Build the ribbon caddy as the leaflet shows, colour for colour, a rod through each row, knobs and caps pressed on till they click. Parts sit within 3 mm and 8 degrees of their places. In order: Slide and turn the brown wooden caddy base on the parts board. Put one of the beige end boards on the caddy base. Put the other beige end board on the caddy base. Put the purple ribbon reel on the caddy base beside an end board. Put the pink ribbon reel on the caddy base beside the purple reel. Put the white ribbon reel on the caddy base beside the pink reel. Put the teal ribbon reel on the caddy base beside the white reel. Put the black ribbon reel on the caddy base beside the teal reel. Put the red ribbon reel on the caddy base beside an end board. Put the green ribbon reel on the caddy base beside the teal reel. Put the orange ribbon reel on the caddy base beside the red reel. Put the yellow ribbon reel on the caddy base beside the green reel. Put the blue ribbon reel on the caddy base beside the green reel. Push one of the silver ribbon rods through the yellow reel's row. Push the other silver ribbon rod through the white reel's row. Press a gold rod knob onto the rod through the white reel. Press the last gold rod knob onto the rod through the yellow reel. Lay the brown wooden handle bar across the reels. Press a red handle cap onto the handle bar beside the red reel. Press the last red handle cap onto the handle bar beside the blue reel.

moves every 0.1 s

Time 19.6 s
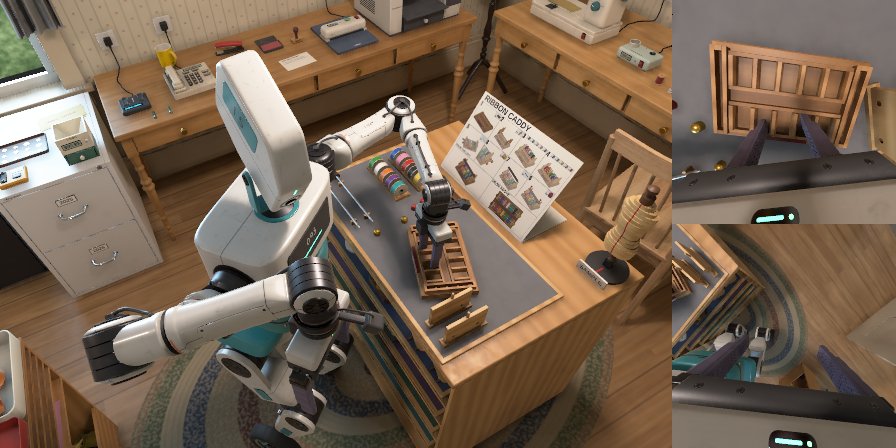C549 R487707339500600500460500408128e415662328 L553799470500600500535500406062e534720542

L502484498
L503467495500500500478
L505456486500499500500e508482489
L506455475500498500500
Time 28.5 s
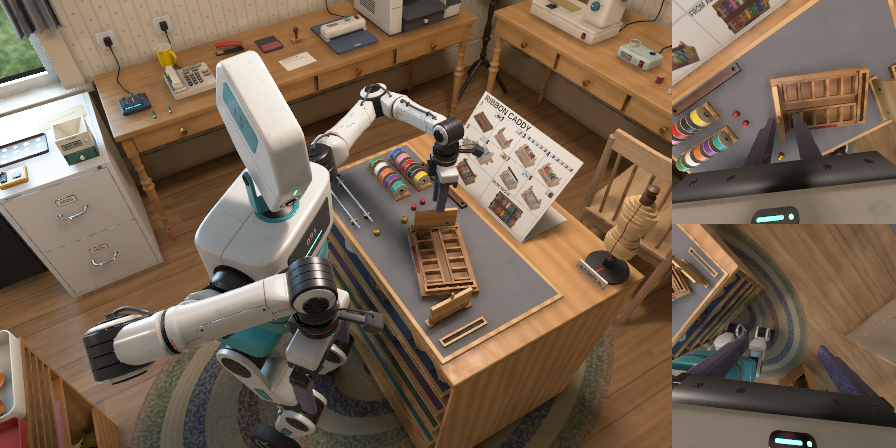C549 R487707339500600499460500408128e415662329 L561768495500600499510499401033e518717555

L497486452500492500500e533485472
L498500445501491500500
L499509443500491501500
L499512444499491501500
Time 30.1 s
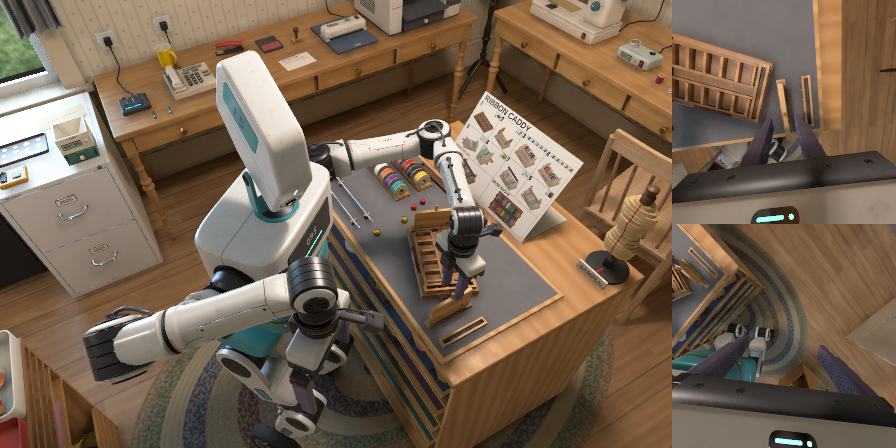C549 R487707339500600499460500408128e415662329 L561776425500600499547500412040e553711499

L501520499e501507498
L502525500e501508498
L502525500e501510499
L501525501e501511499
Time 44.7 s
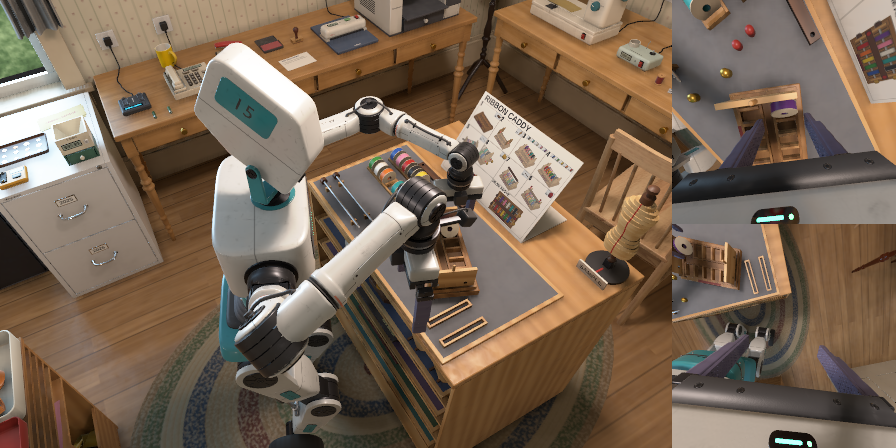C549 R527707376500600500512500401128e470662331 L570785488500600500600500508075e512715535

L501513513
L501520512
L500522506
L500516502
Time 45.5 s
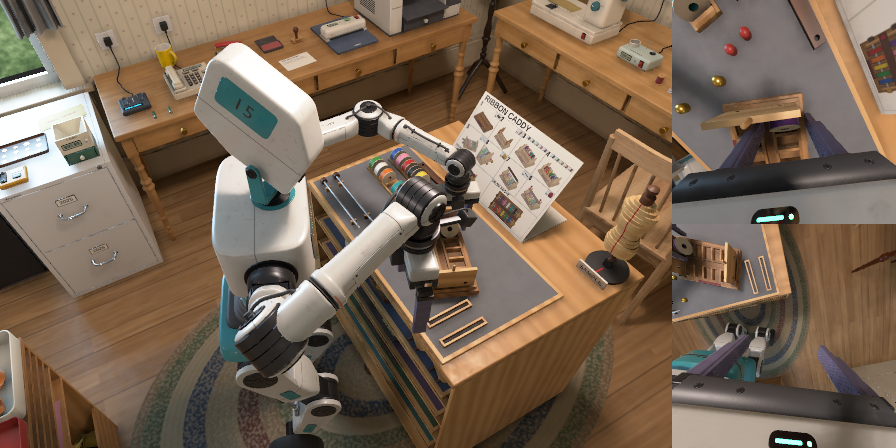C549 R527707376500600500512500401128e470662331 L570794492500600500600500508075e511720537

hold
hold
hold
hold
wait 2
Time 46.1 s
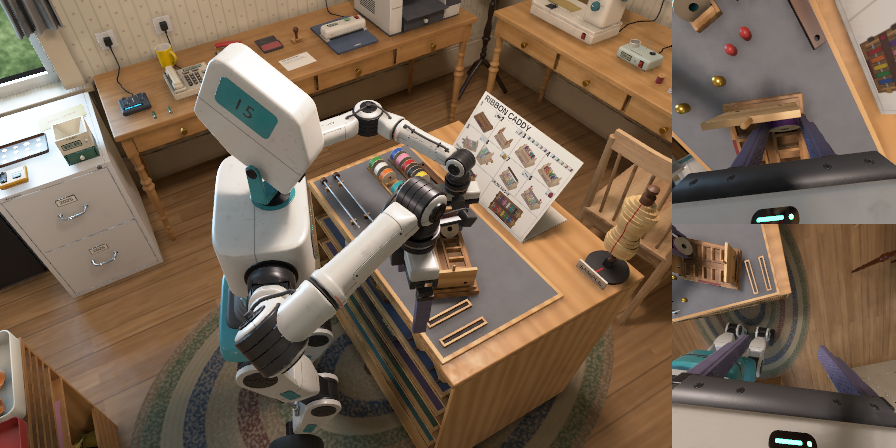C549 R527707376500600500512500401128e470662331 L570794492500600500600500508055e511720537

L500497500503500500500
L500494501506500500500
L501494500510500500500
L500495500514500501500
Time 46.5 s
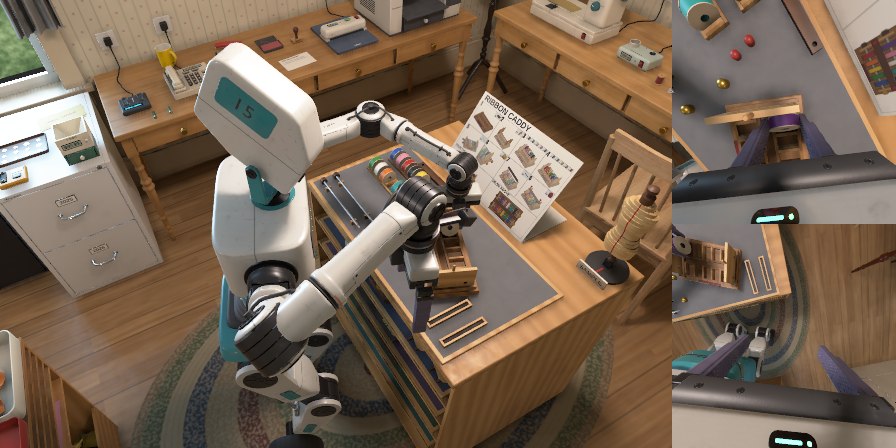C549 R526707376500600500512499401128e470662331 L570792493499599511600500508055e512718533

L500496499517500501500
L500497498518500500500
L500498497517500500500
L500498497517500500500e507497463
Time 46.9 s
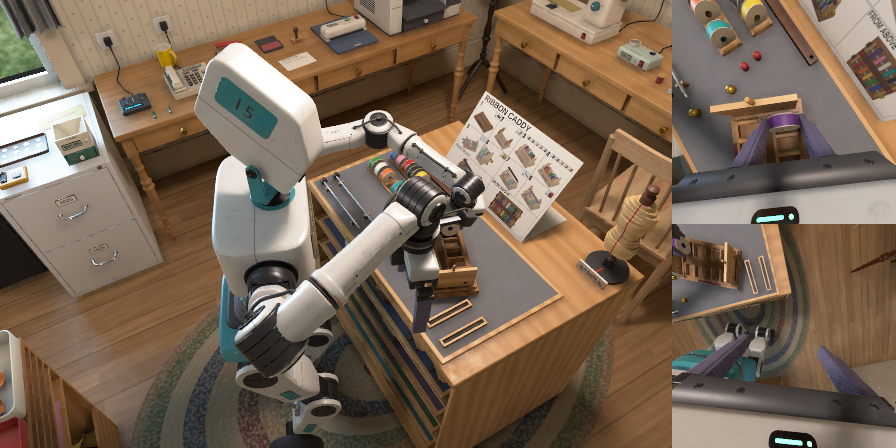C549 R527707376500600499512499401128e470662331 L570791492497593537600500508055e517716519

L500499497516501501500
L500499497515501501500
L500500498511500500500
L500500499507500499500
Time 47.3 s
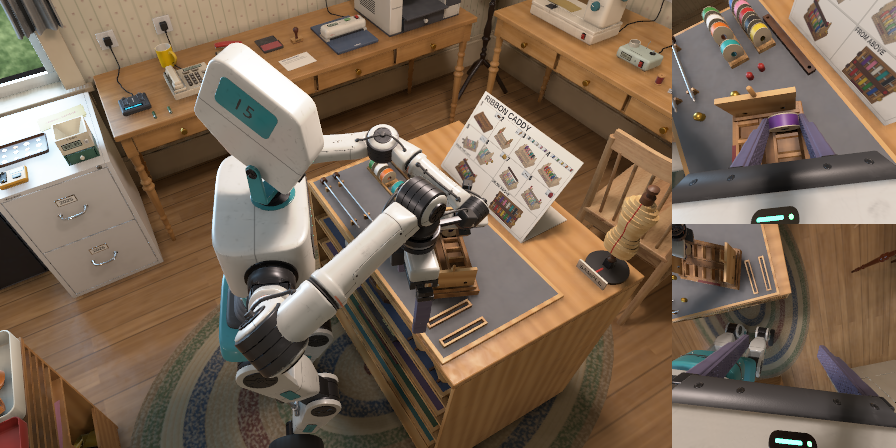C549 R527707376500600500512499401128e470662331 L570790491496584554600500507055e519717505

hold
L500500500
hold
hold
L501507500500500501500
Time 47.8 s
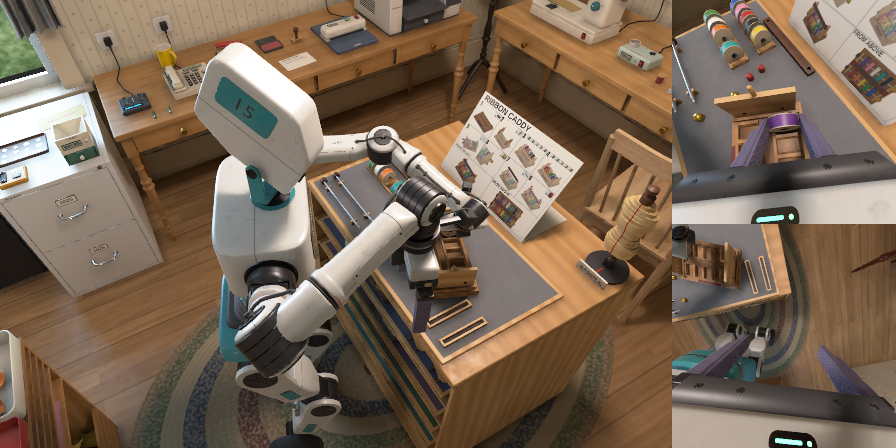C549 R527707376500600500512500401128e470662331 L570790491496583555600500507055e519717503

L501512500499500501514
L501509500499501500512
L501503500
L500500500500500500500
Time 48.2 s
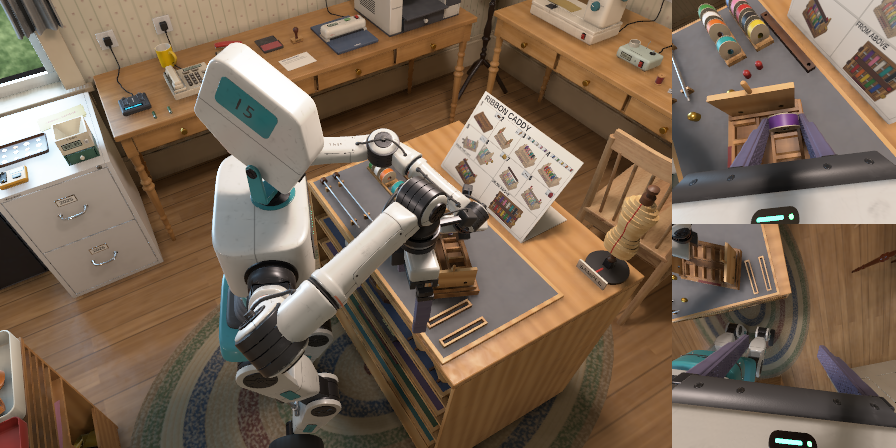C549 R527707376500600500512500401128e470662331 L570794491496584554600500507058e519719503

hold
hold
hold
hold
L500483500
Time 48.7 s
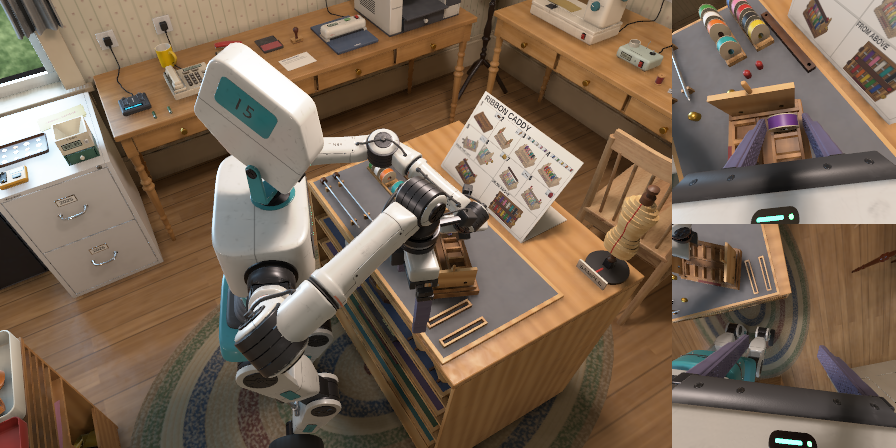C549 R527707376500600500512500401128e470662331 L570793491496584554600501507067e519719503

L499464501
L499451504e497469508
L498449510498499500507e495463513
L494458526495496499500e491461531
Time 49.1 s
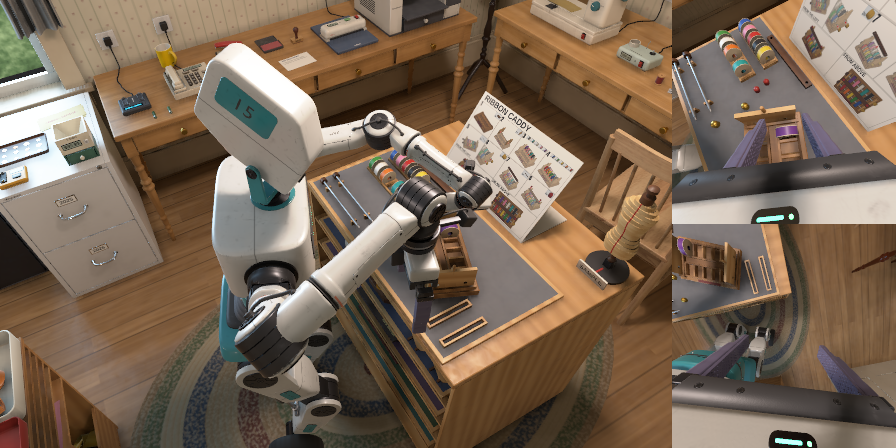C549 R527707376500600500512500401128e470662331 L569772494496585552600500508067e518707507

L490474543493494498500e487470551
L487492553491493498500e483486563
L486506556490492499500e479498564
L486512556490492499500e475504560
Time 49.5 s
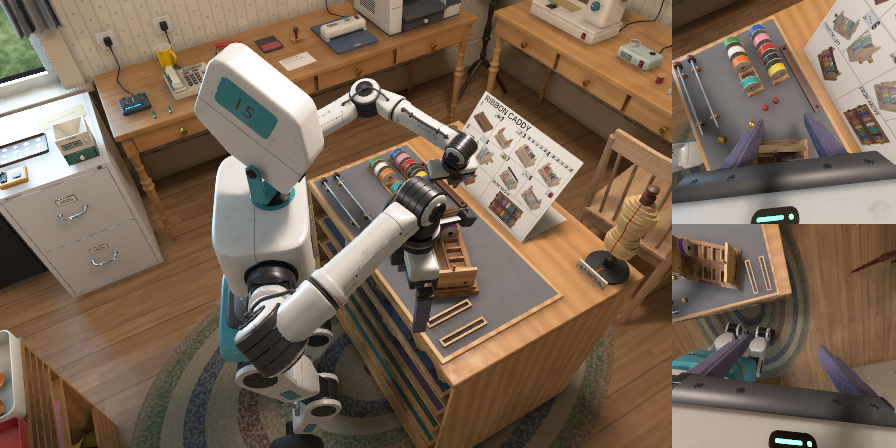C549 R527707376500600500512500401128e470662331 L563770517494592540598498519074e510699532

L486512555490492498500e471506556
L486512555490492498500e468507551
L486512555490492498500
L486512554490493498500
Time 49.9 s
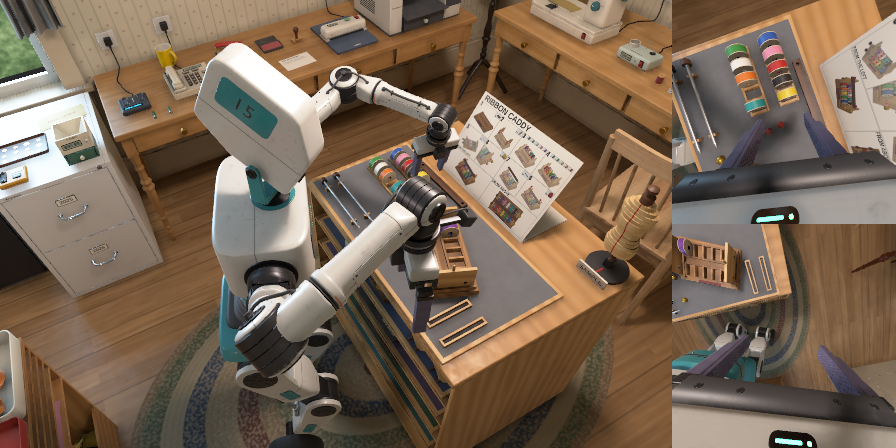C549 R527707376500600500512500401128e470662331 L556775541495597524595498530074e495703555

L486512553491493498500
L486511553491493497500
L486511553490493497500
L486511554490492498500
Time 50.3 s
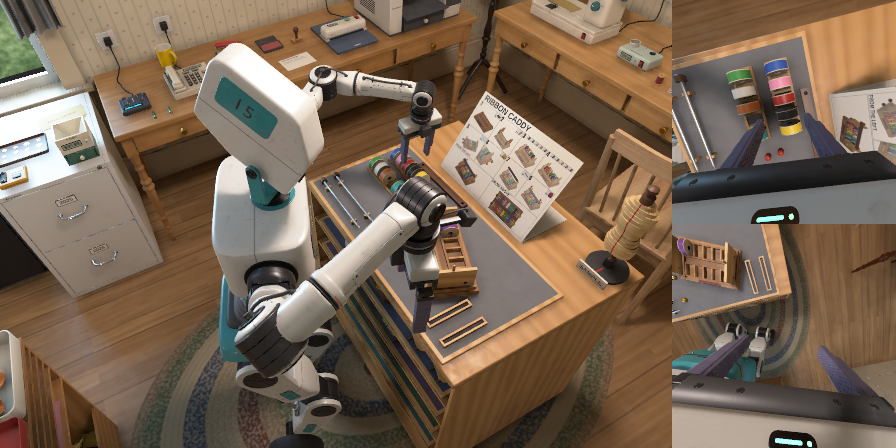C549 R526707376500600500512500401128e470662331 L549781564497600509591499541074e479709569

L487511552491493498500
L490517539494495498500
L492522524497497499500
L497515510499498499500
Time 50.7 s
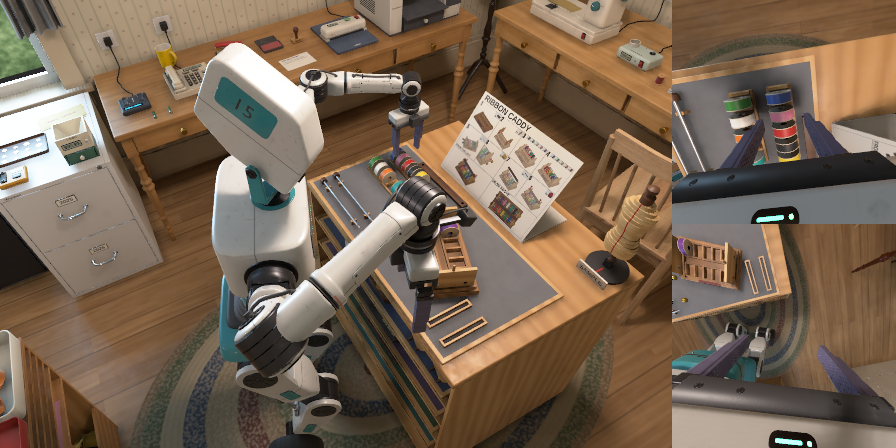C549 R526707376500600500512500401128e470662331 L544787578499600500588500547074e470714573

L500505503
L500500499500500500500
hold
L500502500
L498513500
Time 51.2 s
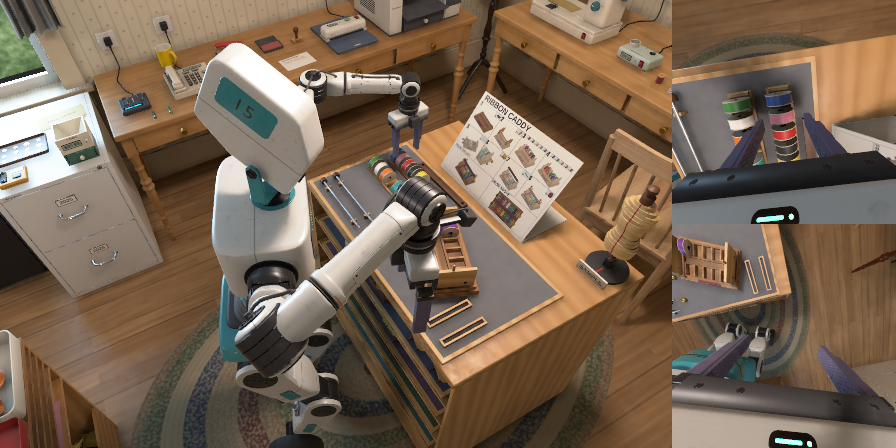C549 R527707376500600500512500401128e470662331 L544788578500600500588500547074e470715573

L496524499
L496528499
L497526500
L498516500
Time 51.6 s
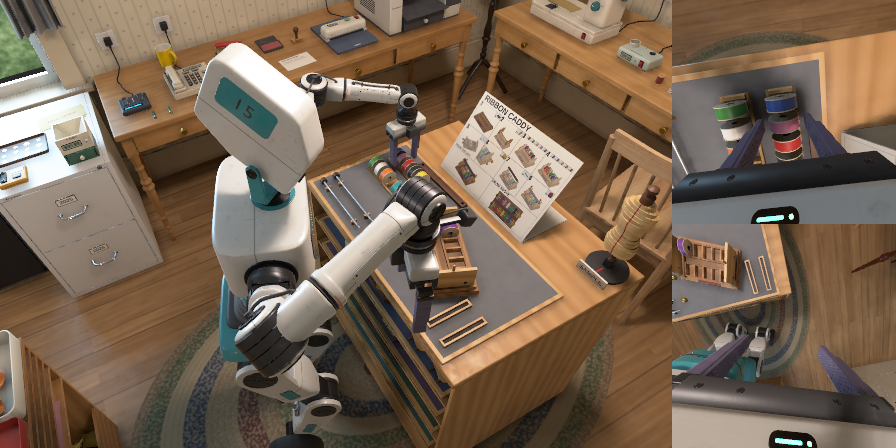C549 R527707376500600500512500401128e470662331 L543800578500600500588500547074e470718574

hold
L500500500500500500500
L500500500500500500470
hold
hold
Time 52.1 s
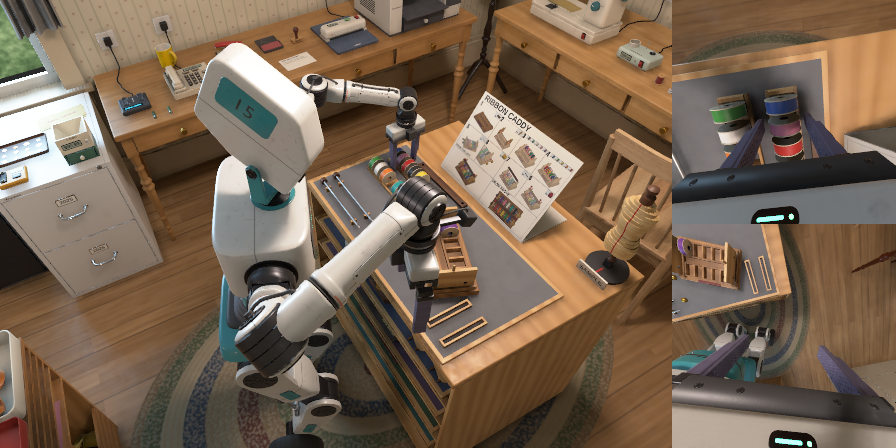C549 R527707376500600500512500401128e470662331 L543801578500600500588500547074e470719574

hold
hold
hold
hold
hold
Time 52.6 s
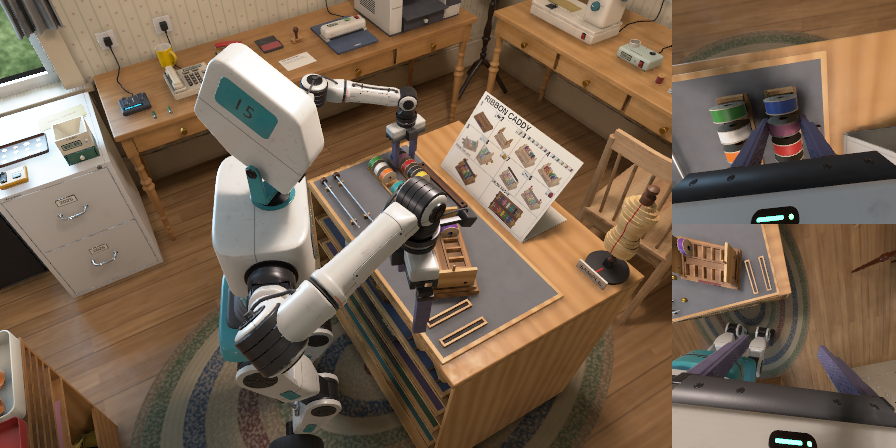C549 R527707376500600500512500401128e470662331 L543801578500600500588500547055e470719574

L499481500e500491500
L499461499
L501447495500501500500
L503444490500502501500
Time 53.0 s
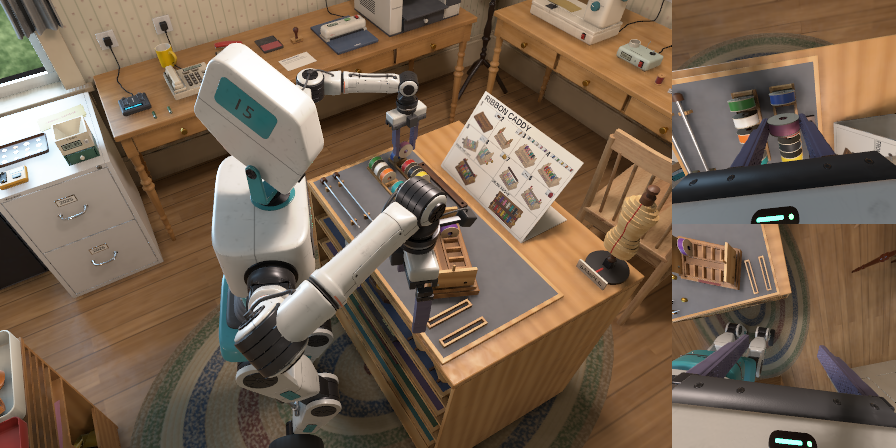C549 R526707376500600500512500401128e470662331 L543784577500600500589500547055e468714574

L508450474500503501500
L513462456500505501500e516483490
L514478444500507500500e521485488
L514490438500507500500
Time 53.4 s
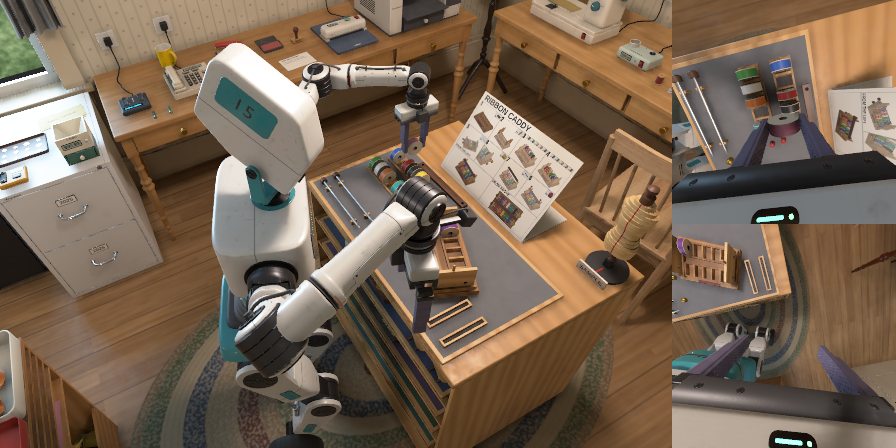C549 R527707376500600500512500401128e470662331 L548770561499600500592500540055e474707570

L514495437499507500500
L514496438499508500500
L515496438499508500500e531492476
L517496439499507500500e530491473
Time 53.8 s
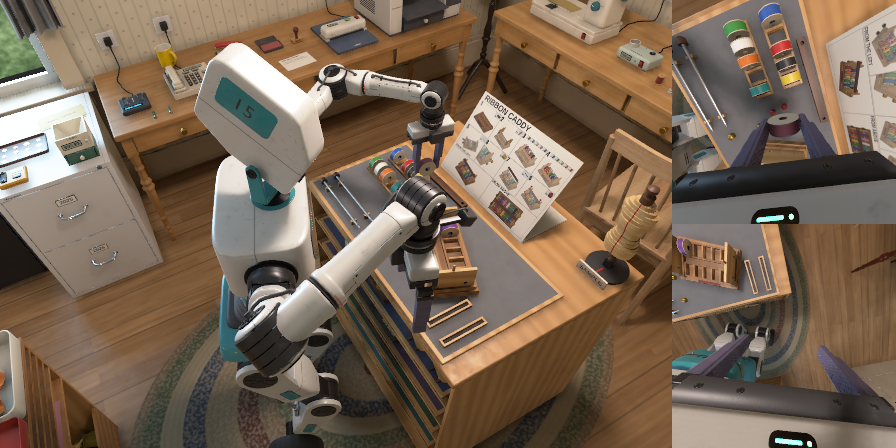C549 R527707376500600499512499401128e470662331 L555768533499600501596501530055e487705562

L517496439499507500500e531492469
L516497438499508500500e530494466
L514495438500508499500
L514494439500507499500
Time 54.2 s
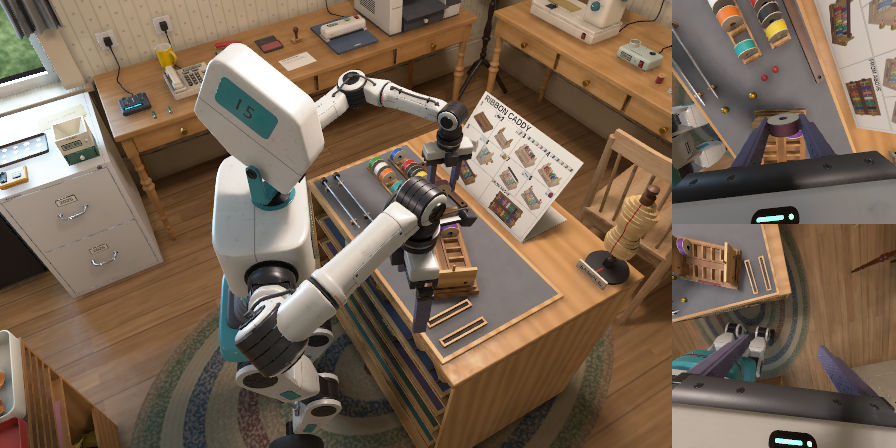C549 R527707376500600499512499401128e470662332 L564766503499600501599501517055e501701547

L513500440499507500500
L511510443499507500500
L509529456500506499500e517510468
L507545471500504499500e512517479
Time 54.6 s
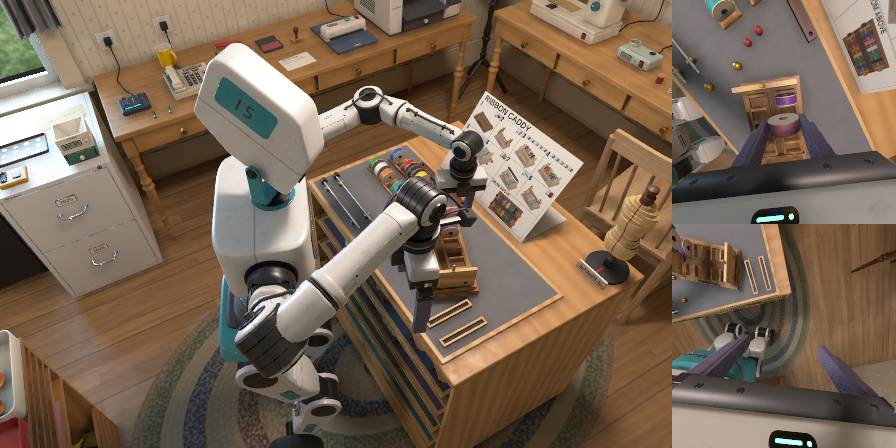C549 R527707376500600500512499401128e470662332 L569774481498600501600502508055e512704530

L504548486
L501542496
L500524500
hold
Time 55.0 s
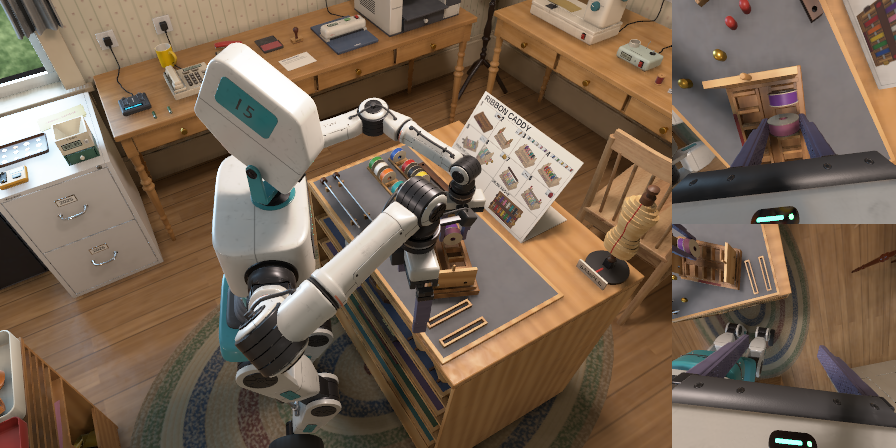C549 R527707376500600500512500401128e470662331 L570788479499600500600501507055e514712528

L500500501
hold
hold
hold
L502506503500500499500
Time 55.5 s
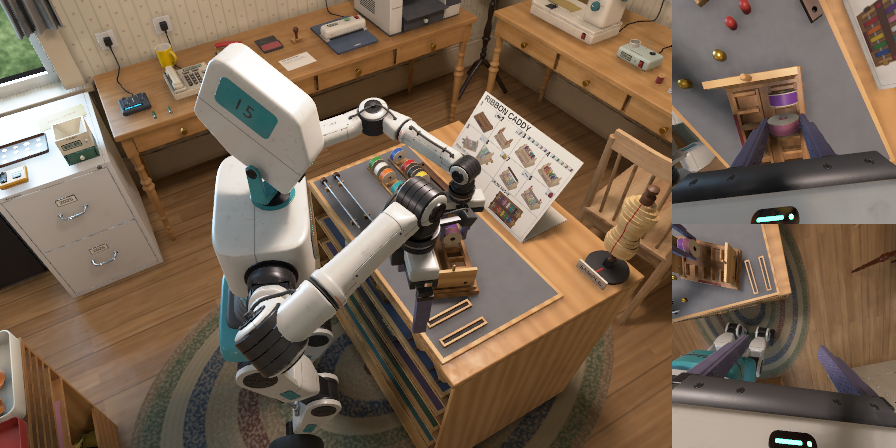C549 R527707376500600500512500401128e470662331 L570788479499600500600501507055e514712528

L504512505
L503515504500499499500
L502514502500499499515
L500509501500500500512
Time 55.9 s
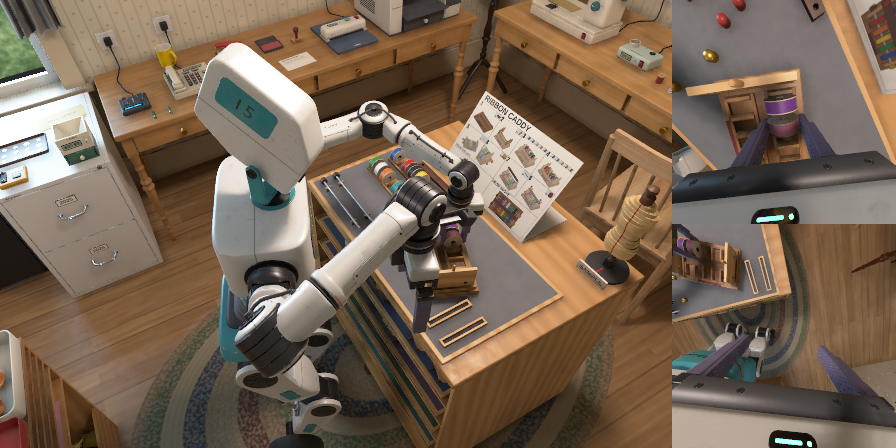C549 R527707376500600500512500401128e470662331 L571794481500600500600500508055e514715529

L500503500
hold
hold
hold
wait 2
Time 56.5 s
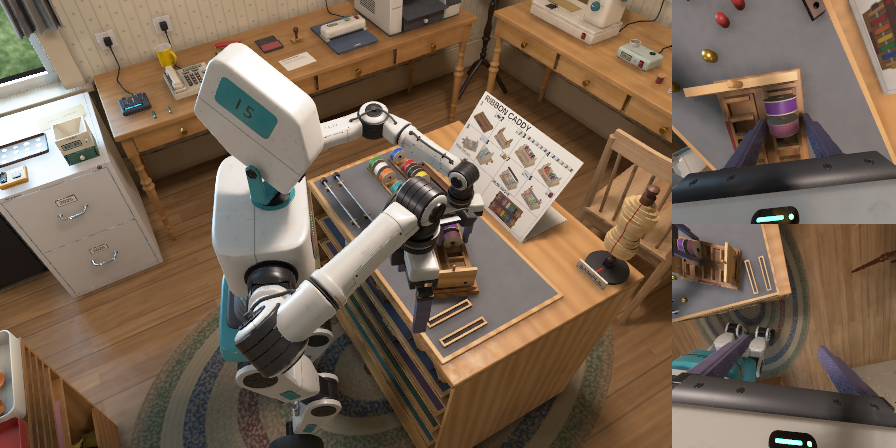C549 R527707376500600500512500401128e470662331 L571795481500600500600500508067e514715529

L501483500
L500465501500500500507e498481501
L496454507500499500500e494473507
L490454516500498500500
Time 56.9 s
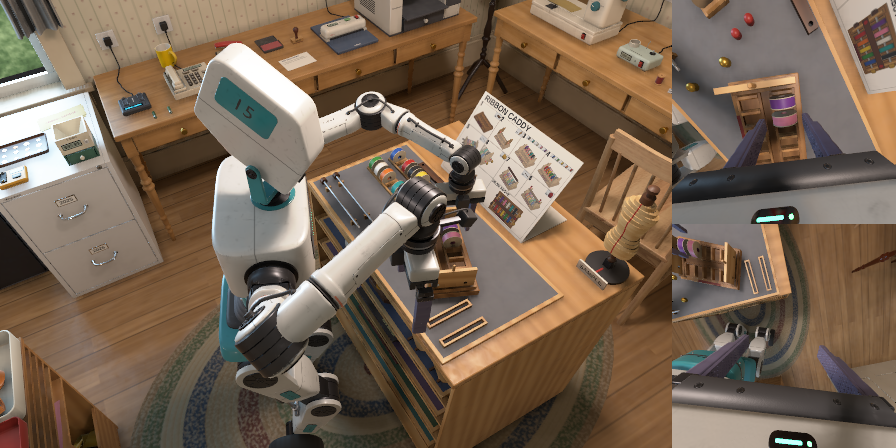C549 R527707376500600500512500401128e470662331 L570780483501600500600499509067e513708530

L484468531500496500500
L478486544500494500500
L476500552500493501500
L476507553500493501500
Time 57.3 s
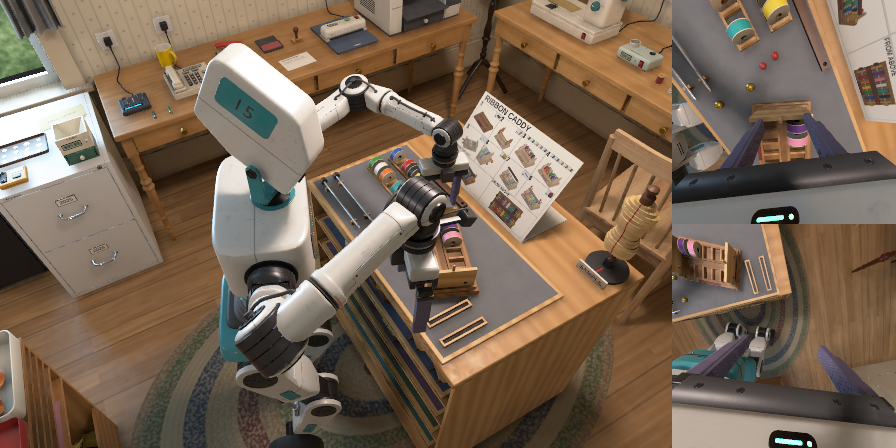C549 R527707376500600500512500401128e470662331 L560774502501600500598499518074e503704547

L476511552500493501500e468504540
L475512551500493501500e465503537
L475511550500493501500
L475511549500494501500
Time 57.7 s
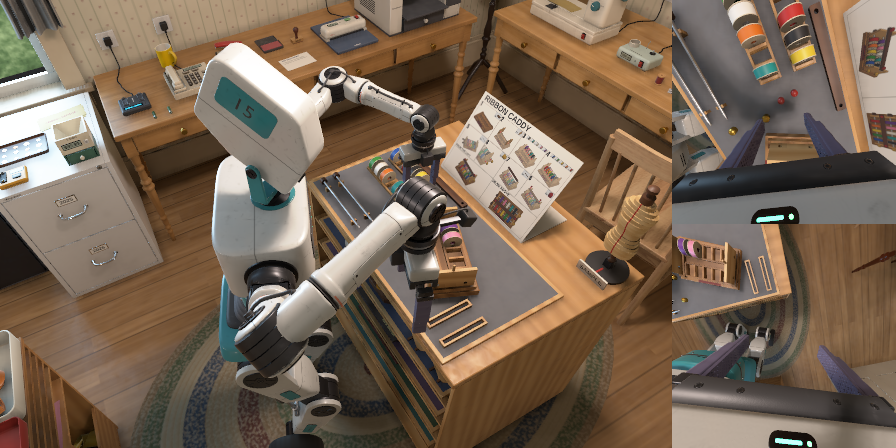C549 R527707376500600500512500401128e470662331 L548779524501600500596499528074e487707563

L476512550500494501500
L476512551501493500500
L476512551501493500500
L475512551500493501500
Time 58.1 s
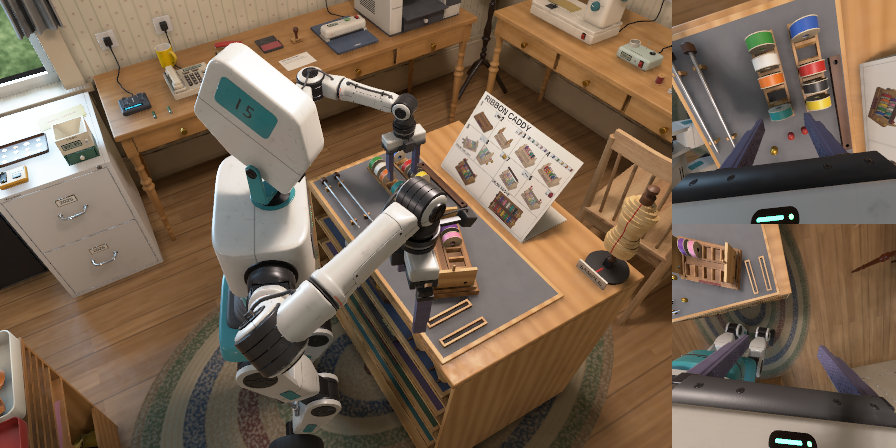C549 R527707376500600500512500401128e470662331 L537784546501600500593499537074e469712573

L474511551500493501500
L475511549501494500500
L478509542501495500500
L483506533500495501500
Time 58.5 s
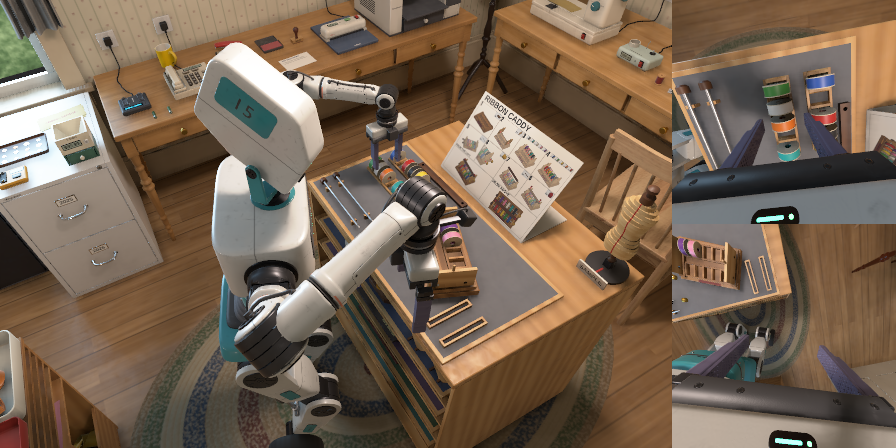C549 R526707376500600500512500401128e470662331 L526789565501600500589499545074e452717578

L491503518
L498501506
L501500500501500500500
hold
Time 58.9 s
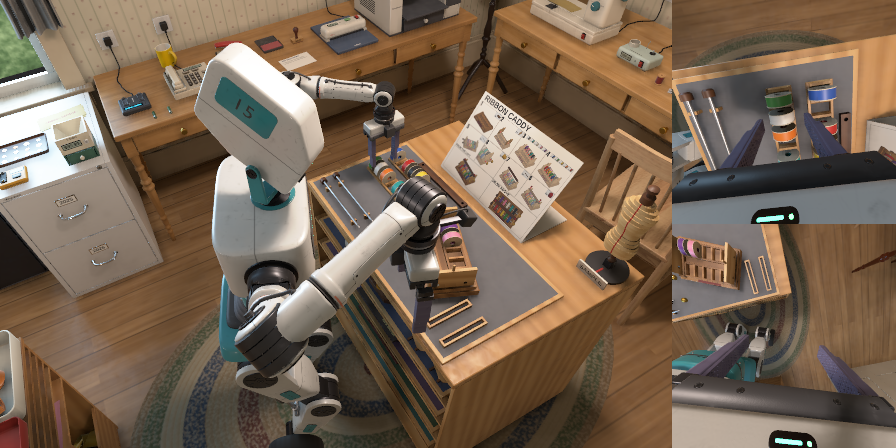C549 R527707376500600500512500401128e470662331 L524789568501600500588500547074e450718578

L500502500
L499511500
L498521499
L497526499
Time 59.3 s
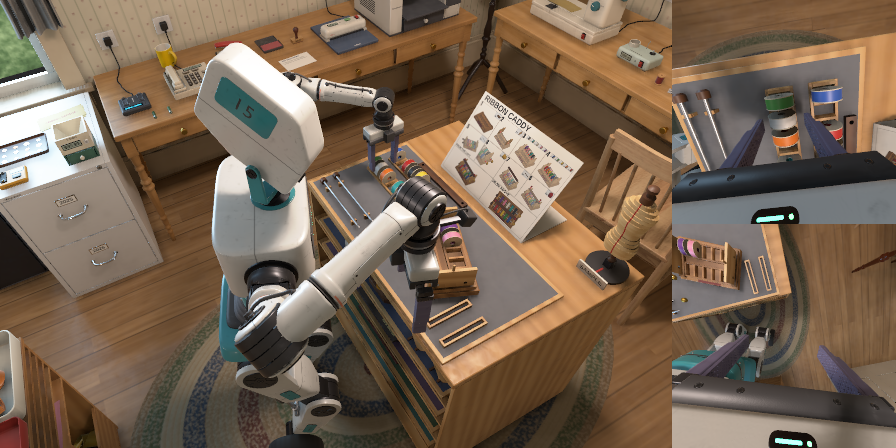C549 R527707376500600500512500401128e470662331 L524796568500600500588500547074e450719578

L498525498501500500500
L499515499
hold
L499500500
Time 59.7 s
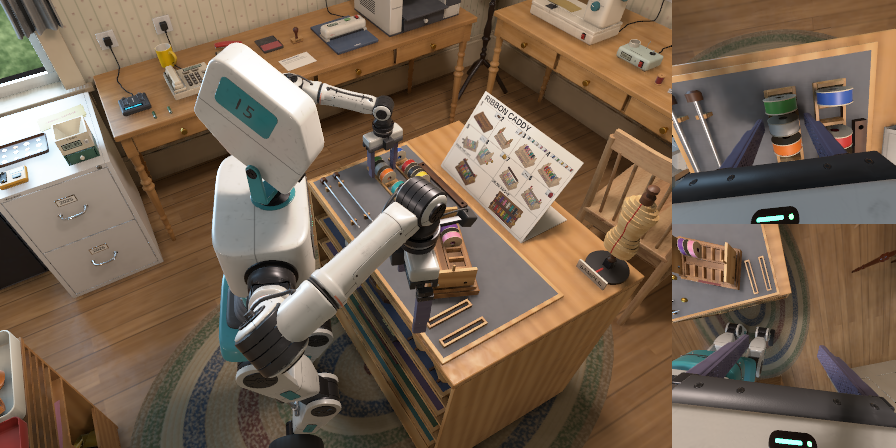C549 R527707376500600500512500401128e470662331 L523801568500600501588499547074e450720578

L499500500500500500470
L500500500
hold
hold
hold
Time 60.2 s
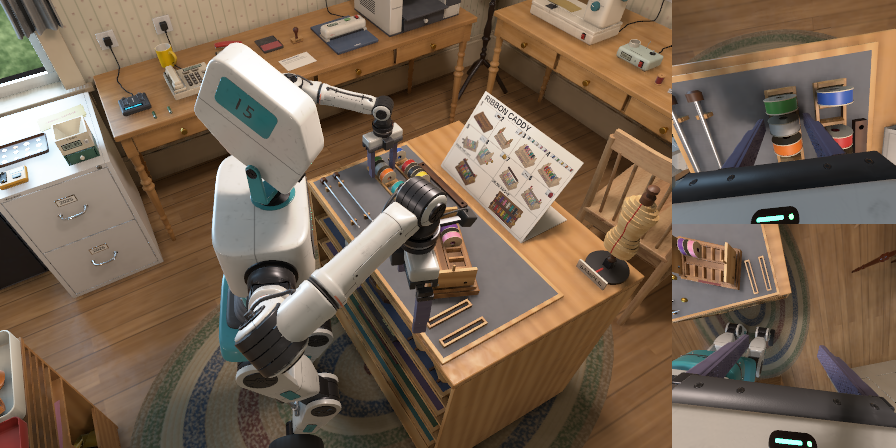C549 R527707376500600500512500401128e470662331 L523801568500600501588499547060e450720578

hold
hold
hold
L500482500
L501463498e497492500
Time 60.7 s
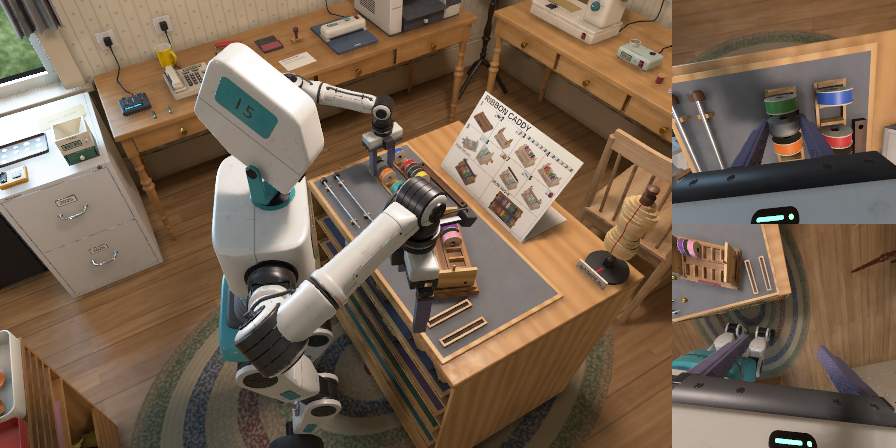C549 R527707376500600500512500401128e470662331 L523798568500600501588499547055e450719578

L505452491e503489499
L509450482500502500500e512487497
L514457469500504501500
L518468458500505501500
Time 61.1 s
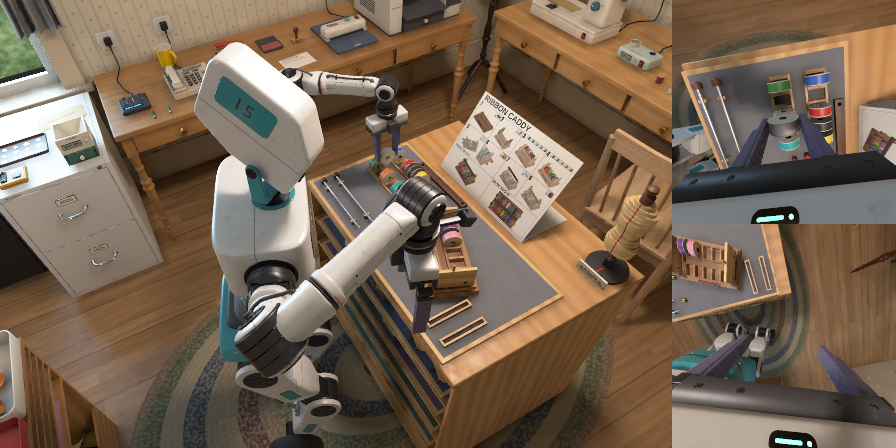C549 R526707376500600500512500401128e470662331 L527778560501600501590499544055e454714577

L522479451500506501500
L525486447499507500500
L525490446499507500500e539485482
L524491445500507499500e541484477
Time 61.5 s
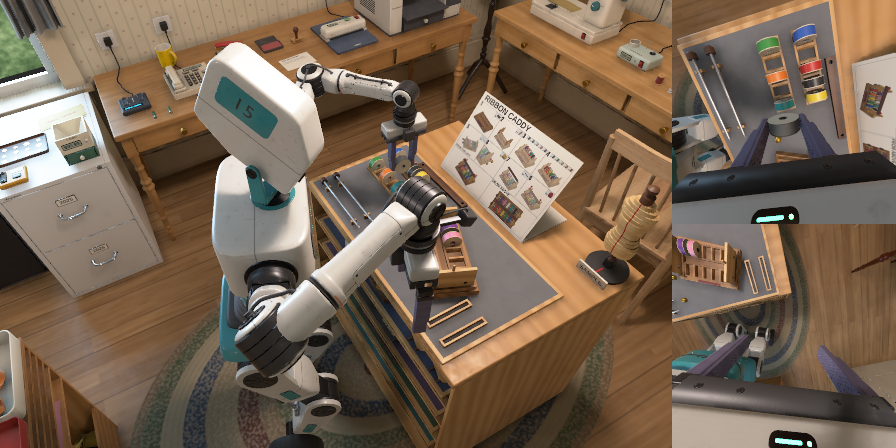C549 R527707376500600499512499401128e470662331 L538770538500600501594500535055e472707571

L524489444500506499500e541486473
L525488444499506500500e541488469
L525489446499507500500e538490467
L524491448499507499500e535489464
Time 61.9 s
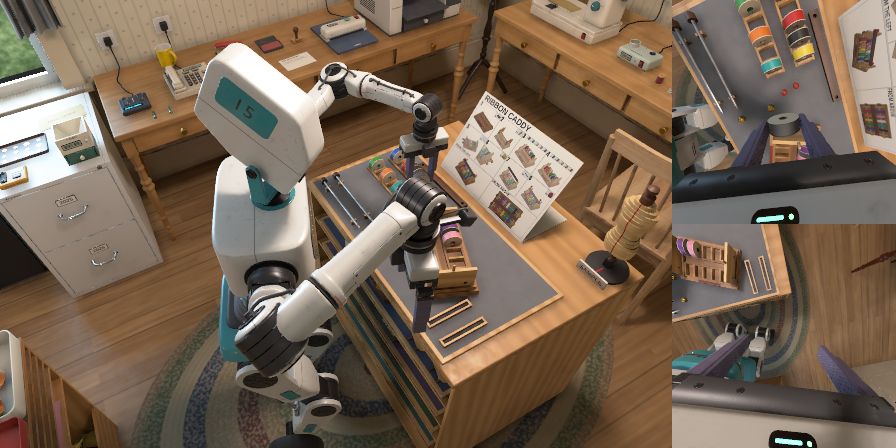C549 R527707376500600499512499401128e470662332 L550765514499600501597501526055e491702558

L524491448500507499500
L525489448500507499500
L524490447499507499500
L524493447499506499500
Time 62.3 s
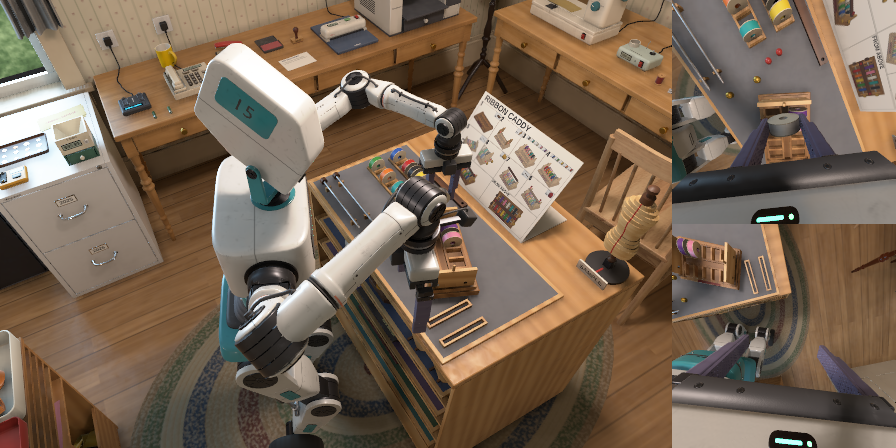C549 R527707376500600499512499401128e470662332 L561761491499600501599500515055e506699540

L523506449500506499500
L521523455500506499500e519509456
L514542470e513518473
L506554486500501499500e508524490
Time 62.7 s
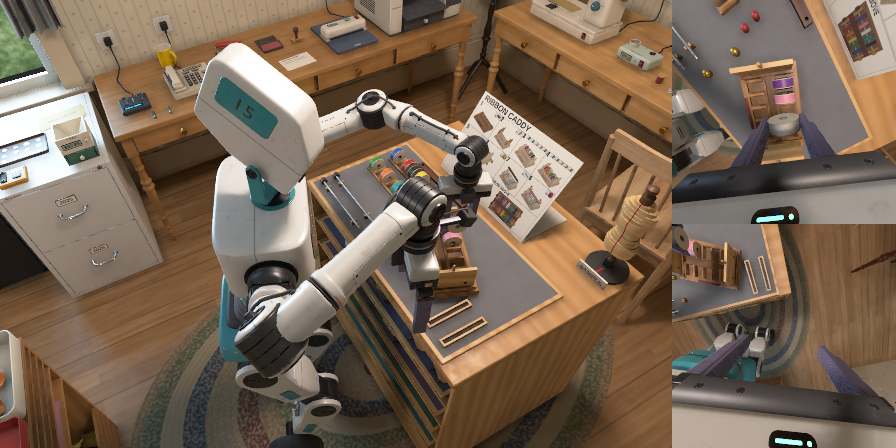C549 R527707376500600500512499401128e470662331 L570767473499600501600501508055e515703521

L501552496
L500540500
L500522501
L500507500
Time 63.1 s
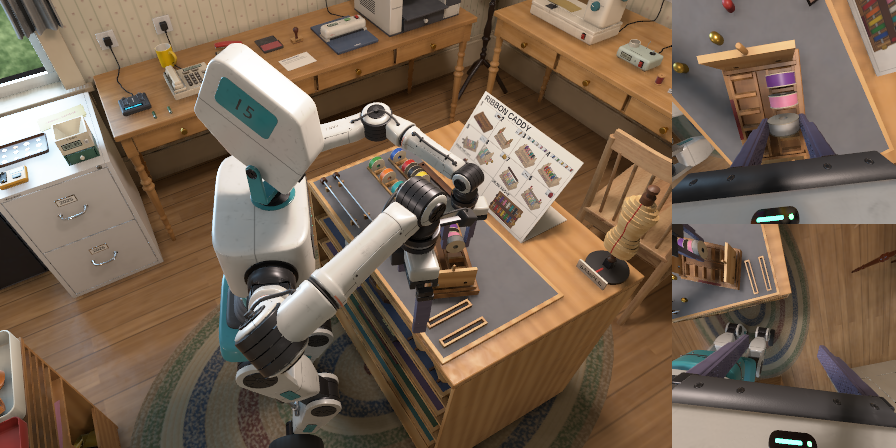C549 R527707376500600500512500401128e470662331 L570787471500600501600500508055e516711521

hold
hold
L502507501500501500500
L504514501
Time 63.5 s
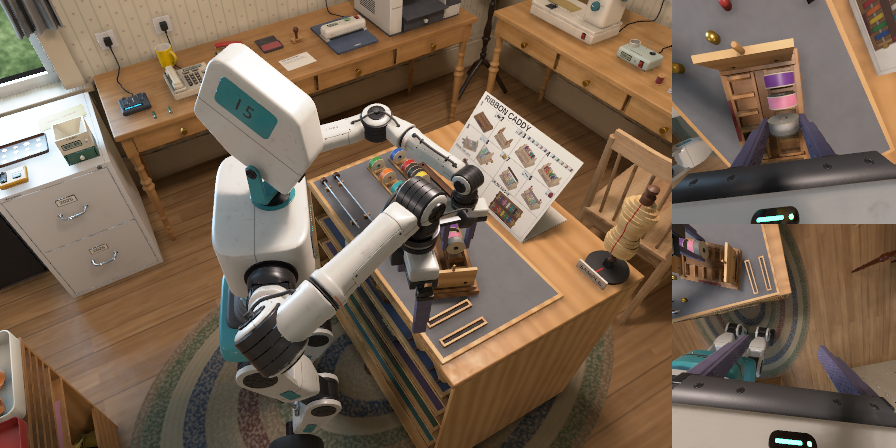C549 R526707376500600500512500401128e470662331 L571790471500600501600500507055e516712521

L504517500
L503515500499500500514
L501510500499500500512
hold
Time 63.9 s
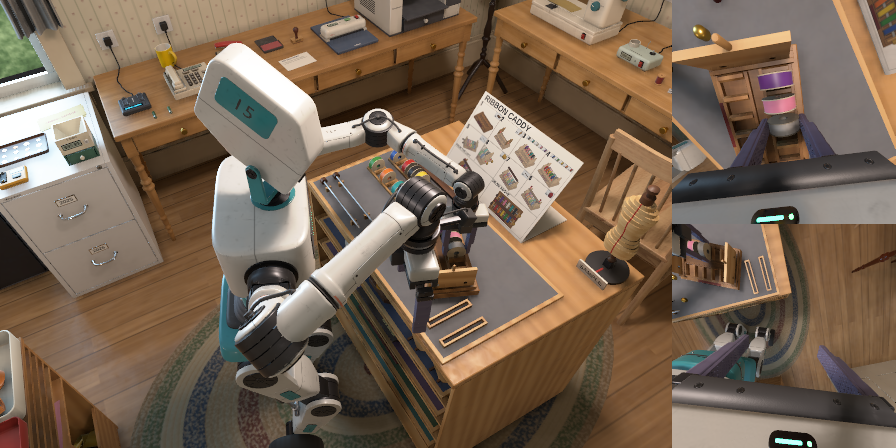C549 R526707376500600500512500401128e470662331 L572795471500600500600500507057e517716520

L500501500
hold
hold
hold
hold
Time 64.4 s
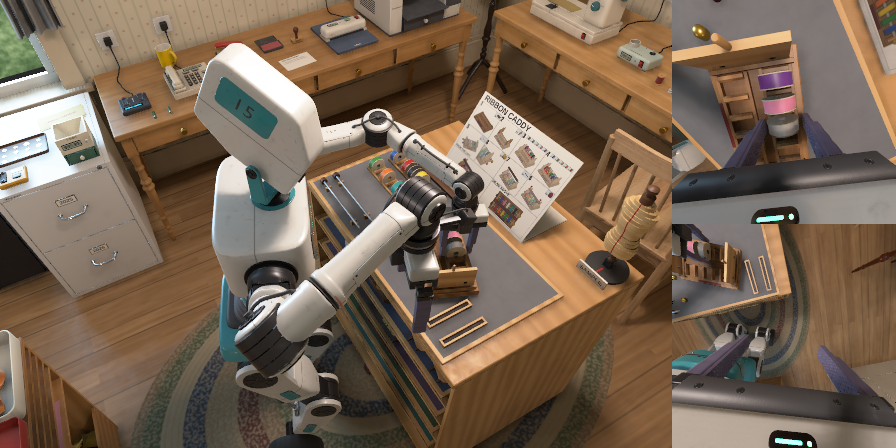C549 R527707376500600500512500401128e470662331 L572795471500600500600500507067e517716521

L500485501
L499469504500499500507
L494459514500498500500e493476516
L488458527500496500500e488473528
